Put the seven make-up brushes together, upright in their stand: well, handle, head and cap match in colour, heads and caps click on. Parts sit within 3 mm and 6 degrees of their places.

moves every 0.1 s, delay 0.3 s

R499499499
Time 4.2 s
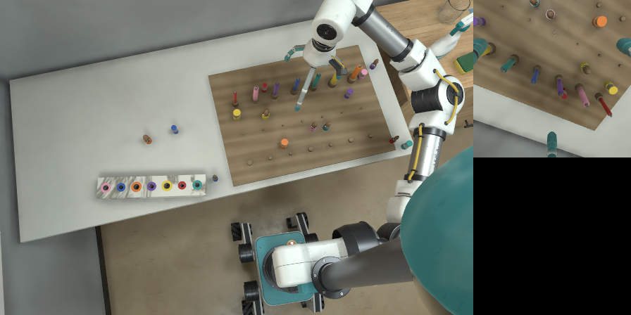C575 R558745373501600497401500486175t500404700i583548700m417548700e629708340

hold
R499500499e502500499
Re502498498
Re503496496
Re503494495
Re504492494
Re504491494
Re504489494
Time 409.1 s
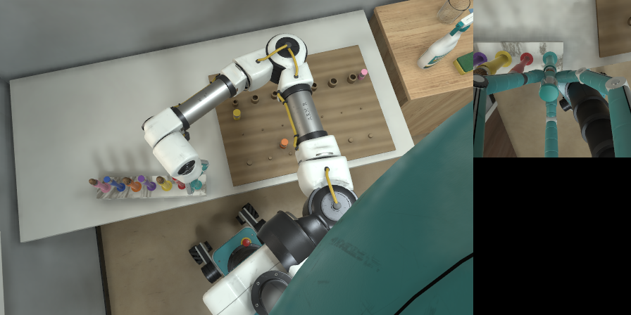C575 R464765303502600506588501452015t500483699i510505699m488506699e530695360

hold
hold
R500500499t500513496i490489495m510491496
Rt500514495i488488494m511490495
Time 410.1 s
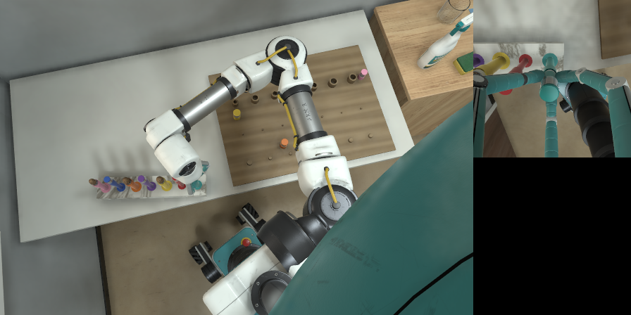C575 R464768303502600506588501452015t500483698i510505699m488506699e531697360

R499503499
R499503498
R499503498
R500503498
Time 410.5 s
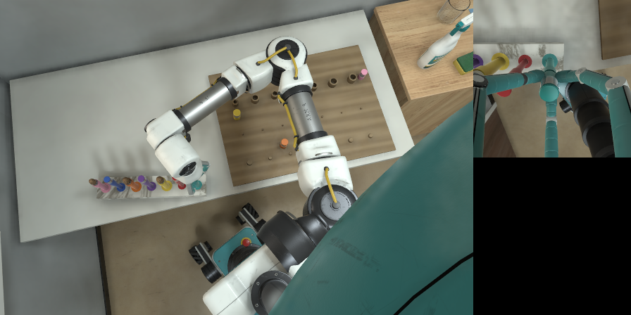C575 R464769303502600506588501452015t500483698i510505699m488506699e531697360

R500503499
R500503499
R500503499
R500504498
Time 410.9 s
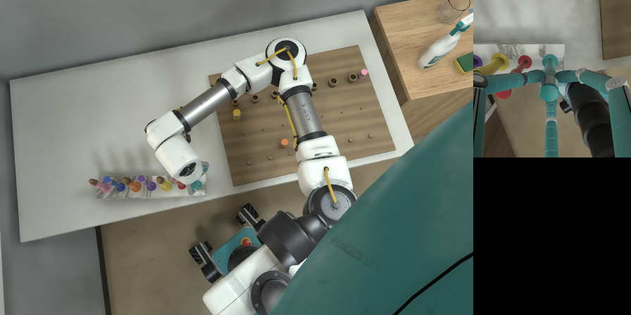C575 R464770303502600506588501452015t500483698i510505699m488506699e531698360

R500505498
R501506498
hold
R500505499
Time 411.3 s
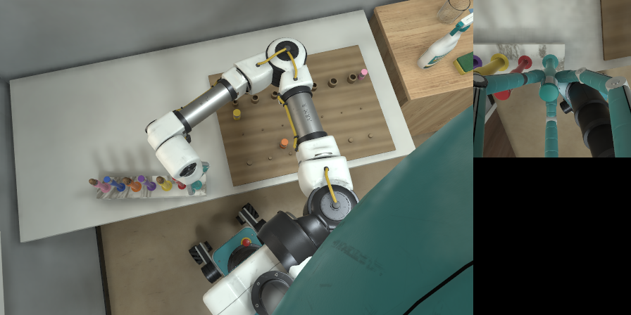C575 R464771303501600506588502452015t500483698i510505699m488506698e531698360

R500505499
hold
hold
R501503499
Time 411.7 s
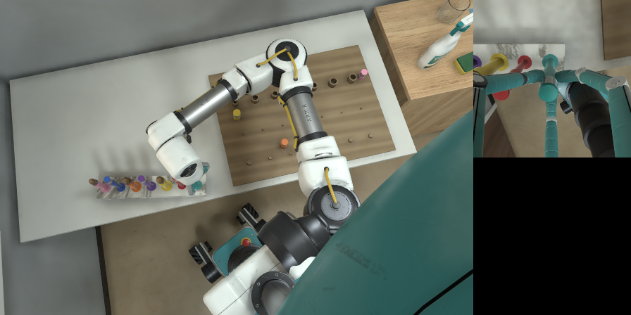C575 R464771303501600506588502452015t500483698i510505698m488505698e531699360

R501501499i489489495m510491496
R501499499
R501497498
R500495498
R500494499
R500493499
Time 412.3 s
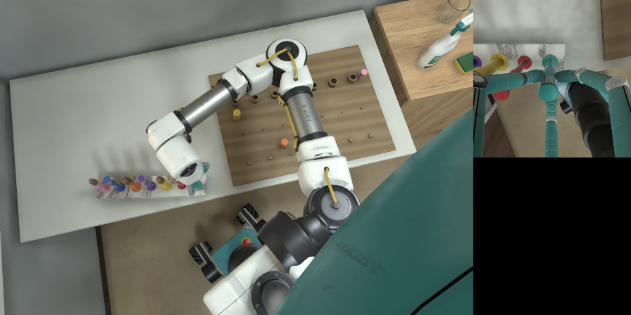C575 R464771303501600506588502452015t500482698i510505699m488505698e531698360

R500493499
hold
hold
hold
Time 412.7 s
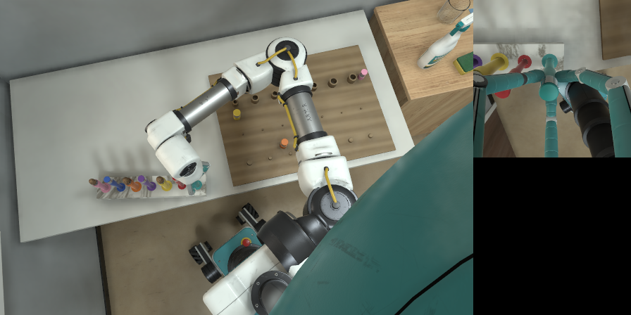C575 R465769303502600506588501452015t500483698i510505699m488505699e531697360

hold
R500500499
R499502498
R499503498
R499504498
R500504498
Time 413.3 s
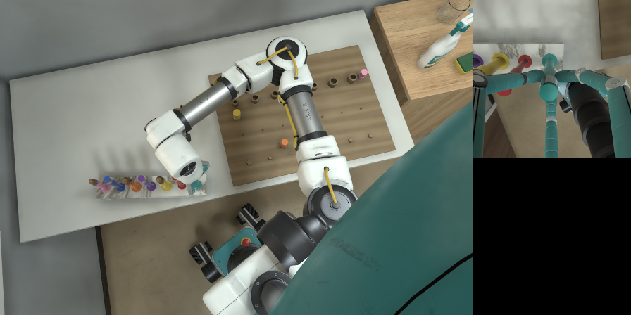C575 R465768303502600506588501452015t500483698i510505699m488505699e531697360

R500504498
hold
R500501498
hold
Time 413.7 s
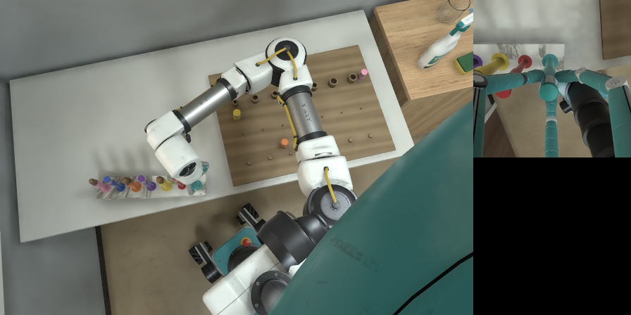C575 R464770303502600506588501452015t500483698i510505699m488505699e531698360

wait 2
Rt500511497i492492496m507492497
Rt500504499i497497499m503497499
Rt500499500i501500500m499500500
Rt500499500i501501500m499501500
Rt500498500i502501500m498501500
Rt500498500i502501500m498501500
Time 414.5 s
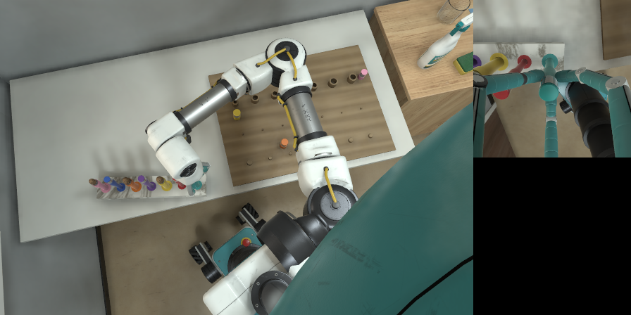C575 R464771303502600506588501452019t500480699i512506699m487506699e531698360

Rt500494500i506503500m494504500
Rt500492500i510506500m492506500
Rt500495500i509506500
Rt500499501m496503501
hold
R500497499
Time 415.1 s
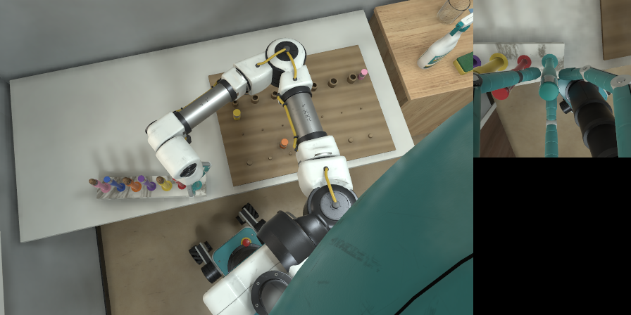C575 R464771303502600506588501452035t500473699i520510699m480511699e531699360

R500494499
R500490499
R500488498
R500486498
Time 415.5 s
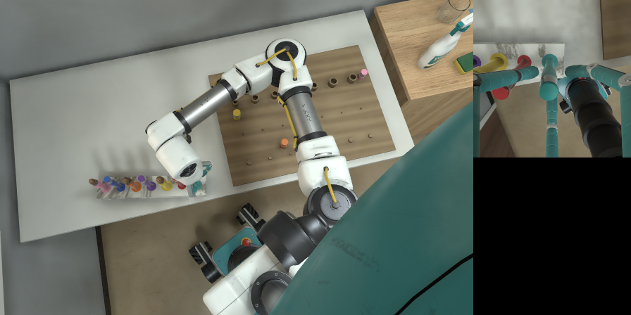C575 R464771303502600506588501452040t500473700i523513699m477513700e531698360

R500484498
R500483499
R500482499
R500482499e503488501
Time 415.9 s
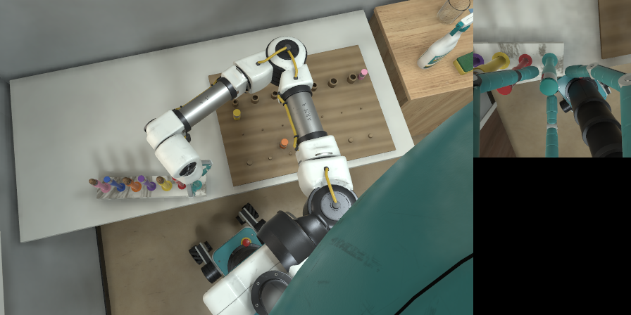C575 R465767303502600506588501452040t500473700i523513699m477513700e531696360

R500483498
R500487498
hold
hold
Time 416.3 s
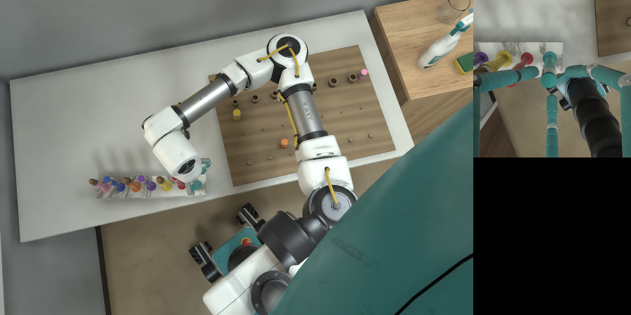C575 R465761303502600506588501452040t500473700i523513699m477513700e531692360

hold
R501493500
R503486503
R509482512
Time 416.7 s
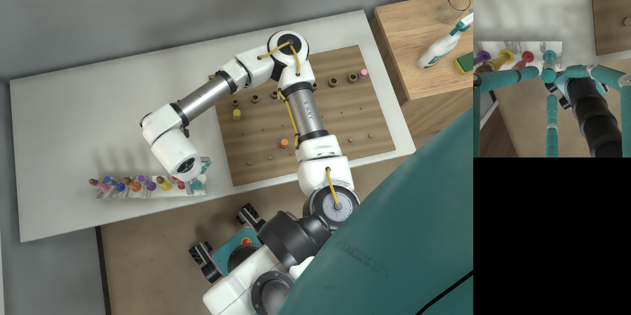C575 R465759303502600506588501452040t500473700i523513699m477513700e530691360

R516483522
R525489535
R531495545500501500500t500498500i502502501m498502500
R535499550500502500500
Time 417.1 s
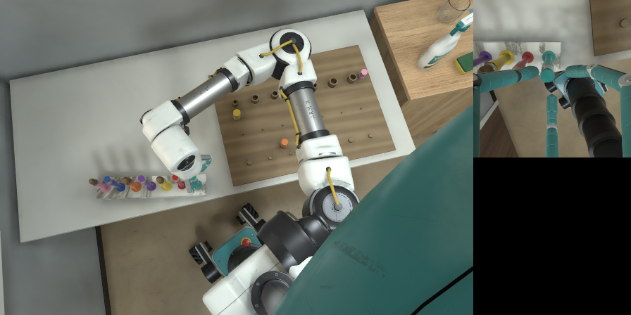C575 R466754305502600506588501452040t500473700i523513699m477513700e536689361

R536501550500503500500t500498500i502501500m498501500
R536501550500503499500
R537501550500503499500e567498489
R538500549
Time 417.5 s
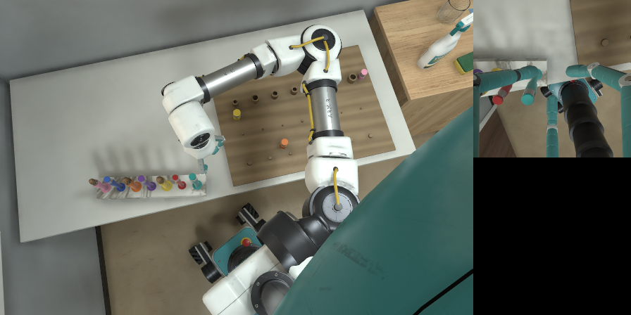C575 R477753320501600505587502451044t500472700i525514700m475515700e558689362

R541500547500502500500
R544500545500502500500
R547500543501503500500
R550500539501503500500
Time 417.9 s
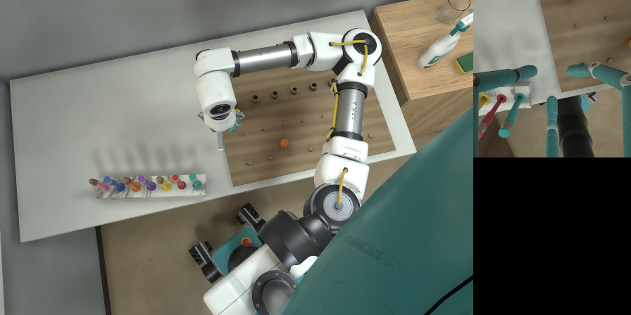C575 R491753338502600505585501448045t500471700i525514699m475514700e580689357

R552500535501503500500
R553499532500503500500
R554497530
R554497528500502500500
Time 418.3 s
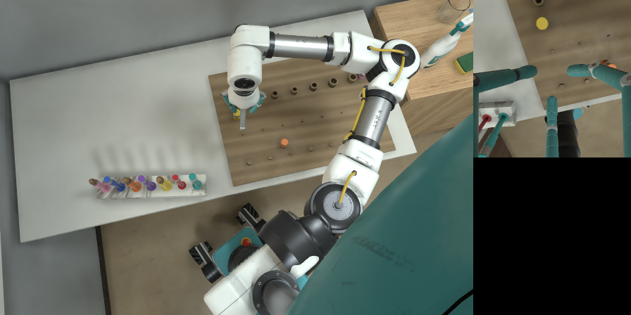C575 R507754352502600505584501445045t500471700i525514699m475514700e600689348

R554499527500502500500
R556500527500503500500
R557500528500503499500
R557499528e530498466
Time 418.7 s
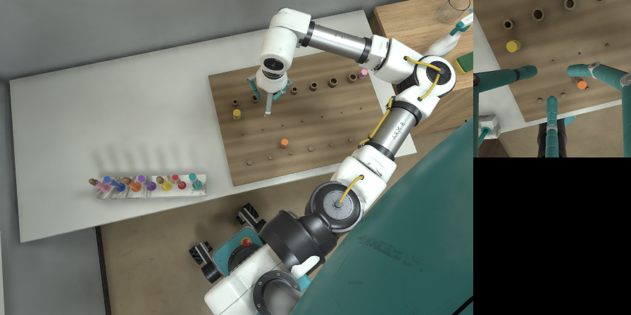C575 R526754363501600504582501443045t500471700i525514699m475514700e616687336

R557499528500502500500
R557499528500503500500
R557499528e520498474
R556499527501503499500
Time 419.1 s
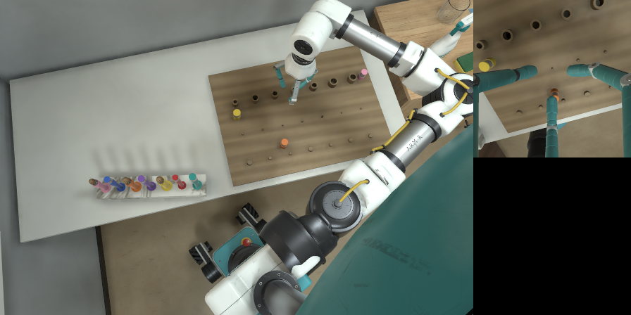C575 R546754372501600503581501441045t500471700i525514699m475514700e626686324

R555499526
R555499526500503500500
R556499526e507501489
R556498527500503500500
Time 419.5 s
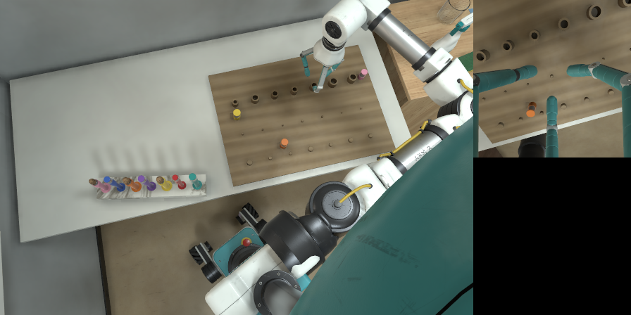C575 R566754382501600503579501438045t500471700i525514699m475514700e632685316

R556498526
R557498527501503499500
R557499527
R557503528500503500500
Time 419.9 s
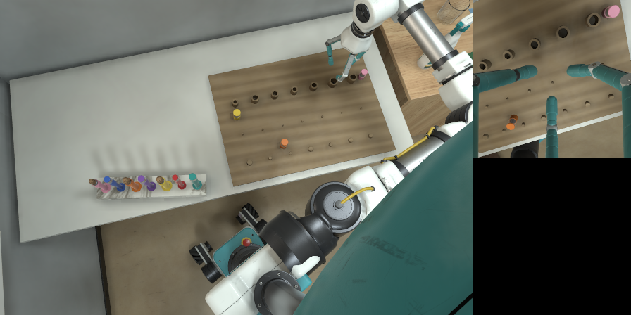C575 R585754391501600502577501436045t500471700i525514699m475514700e634685312

R555511527500503500500
R546526522
R534541516501502499500e494507511
R519553509501502499500
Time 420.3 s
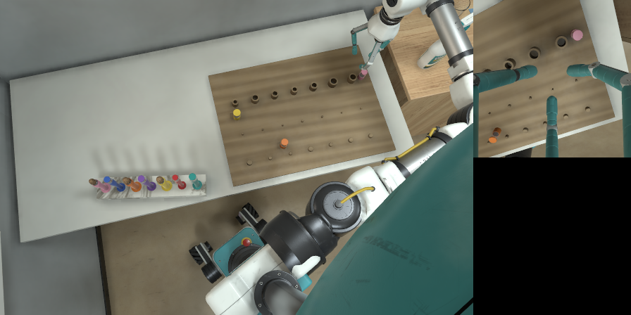C575 R605755401500600502575501434045t500471700i525514699m475514700e633684313

R508557505501503499500
R502554501
R500547498
R501536497
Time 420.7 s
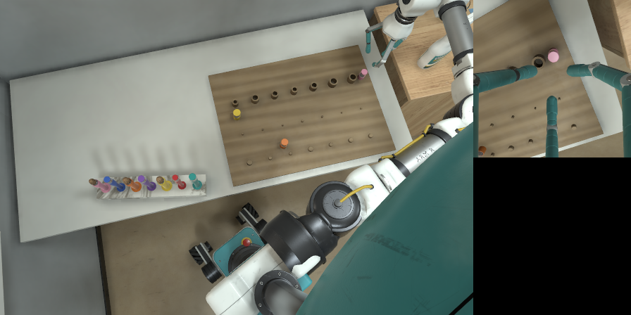C575 R617770406501600501573501432045t500471700i525514699m475514700e632686316

R501525497
R499513498
R499505498
hold
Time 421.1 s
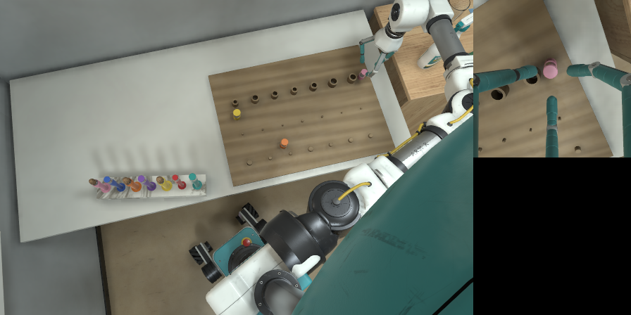C575 R618786407501600502572500430045t500471700i525514699m475514700e630687318

hold
hold
hold
R499498498
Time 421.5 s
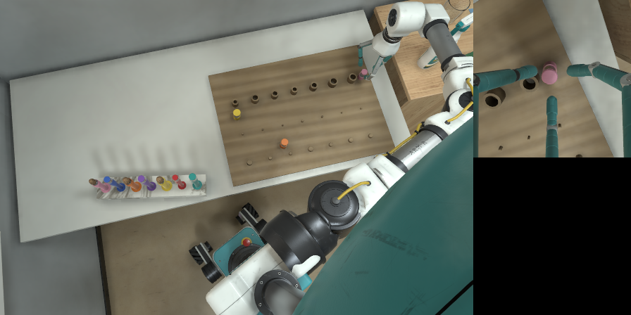C575 R618788407501600502572501431045t500471700i525514699m475514700e630687319

R498497498
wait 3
R499501498e495496506
R498503498
R497507499
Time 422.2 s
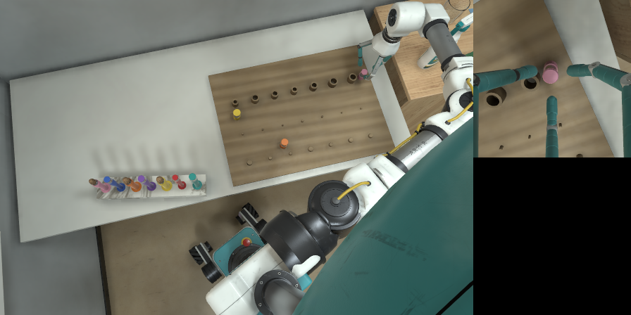C575 R617788407501600502572501431045t500471700i525514699m475514700e630687319

R498510499
R499512499
R499512498
R499511498
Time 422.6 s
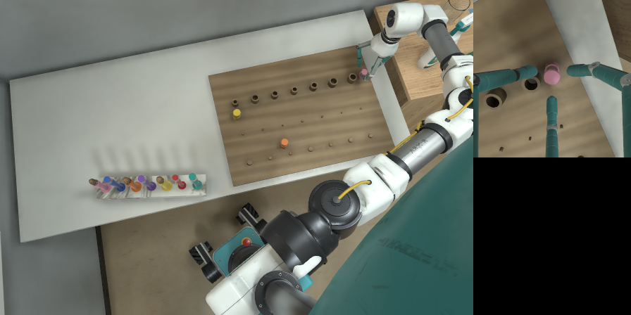C575 R617791407501600502572501431045t500471700i525514699m475514700e629686320

R499512498
R499512497
R499513497
R500510498
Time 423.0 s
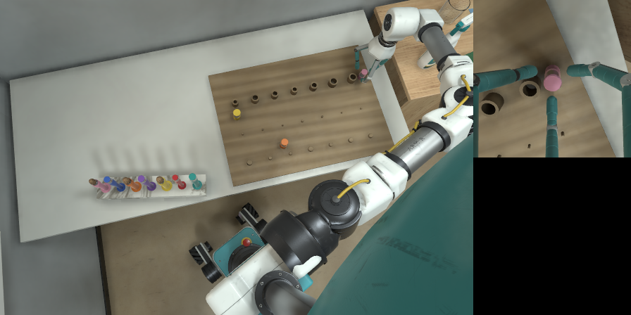C575 R617795407501600502572500430045t500471700i525514699m475514700e628687321

R500507498
R499503498
R499501498
R499499498
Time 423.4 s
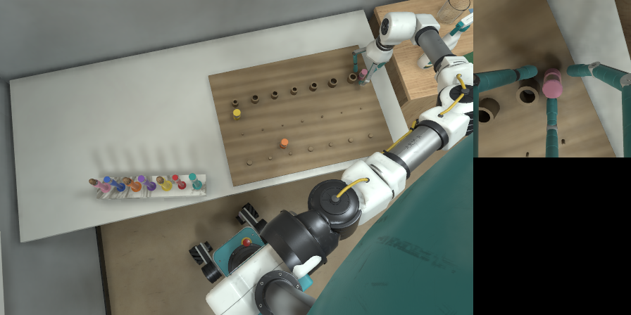C575 R617800407501600502572501431045t500471700i525514699m475514700e627688323

hold
hold
R500498499
hold
R500498499
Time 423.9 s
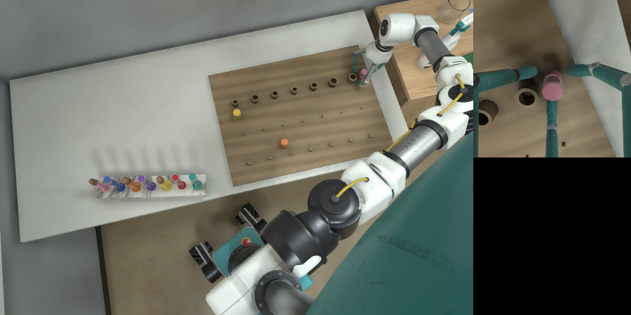C575 R617800407501600502572501431045t500471700i525514699m475514700e627688323

hold
Rt500503500i498499500m503498500
Rt500506500i496498500m505497500
Ri496498500m505497500
Rt500506500i496498500m505497500
Rt500506500i496498500m505497500
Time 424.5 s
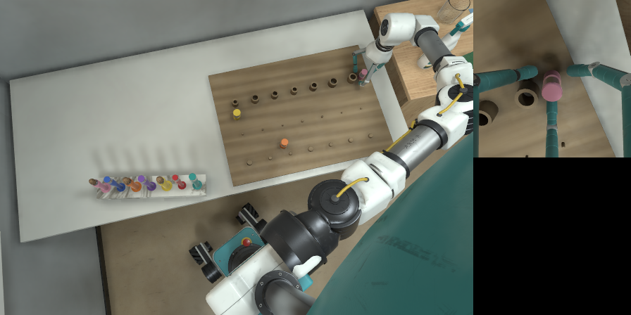C575 R617800407501600502572501431040t500474700i523513699m477513700e627688323

Rt500506500i496498500m505497500
Rt500506500i496498500m505497500
Rt500505500i496498500m505497500
Rt500506500i496498500m505497500
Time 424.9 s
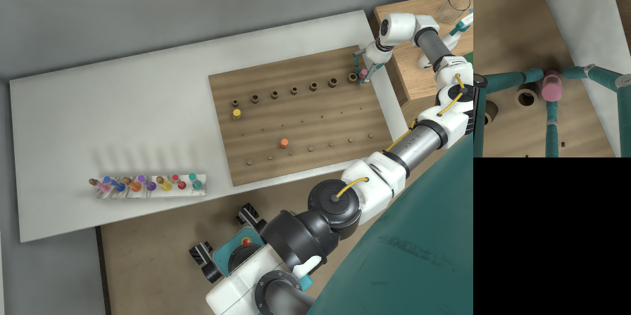C575 R617800407501600502572501431026t500482700i518511699m484509700e627688323

Rt500500499i496498500m501500499
Rt500504498i496498498m506497497
Rt500508496i491495496m511493495
Rt500511497i489494496m514491495
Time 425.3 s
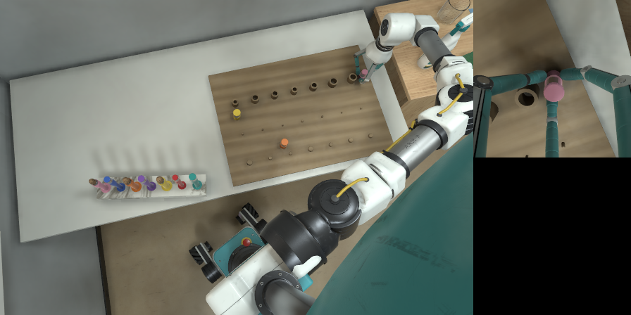C575 R617800407501600502572501431020t500486700i516509700m486508701e627688323

Rt500508498i491495497m511493496
hold
hold
R500496499
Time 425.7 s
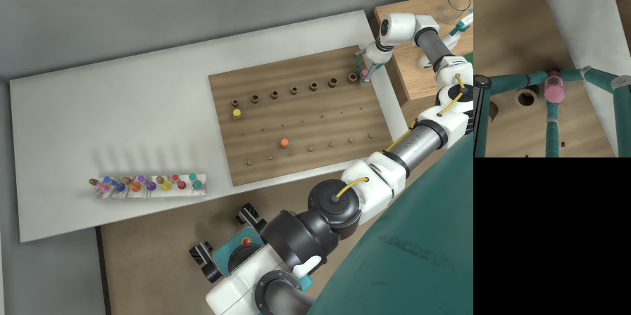C575 R617800407501600502572501431018t500487699i515509699m487508699e627688323

R500494499
R500490498
R499487498
R499483497
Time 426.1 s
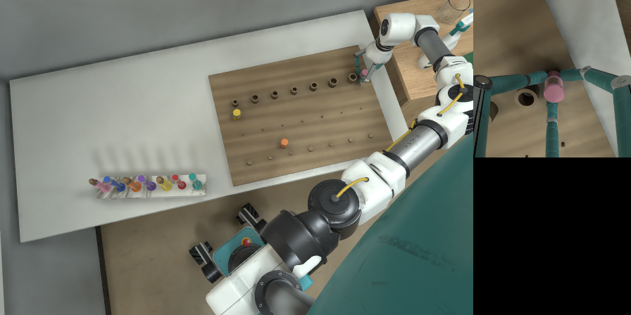C575 R617800407501600502572501431018t500487699i515509699m487508699e627688323

R499480498
R500478498
R499475498
R496469497
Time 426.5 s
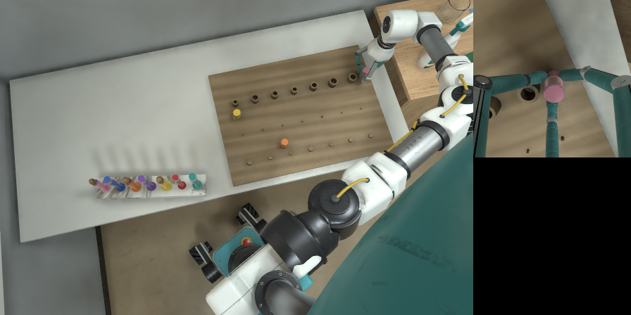C575 R617795407501600502572501430018t500487699i515509699m487508699e628687321

R489464495
R474466488
R458471482e505500494
R445480477
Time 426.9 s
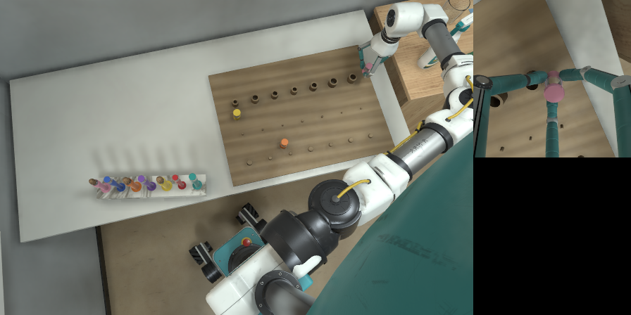C575 R616786407501600502572501430018t500487699i515509699m487508699e630685318

R439486475
R437491474
R438491475
R438490475
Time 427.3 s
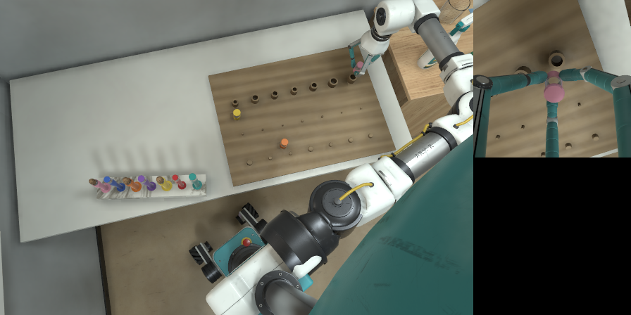C575 R599778401501600503572501431018t500487699i515509699m487508699e632684316

R439489475
R439490474499499500500i491496497m511492496
R439491474499498500500
R439491474499497500500
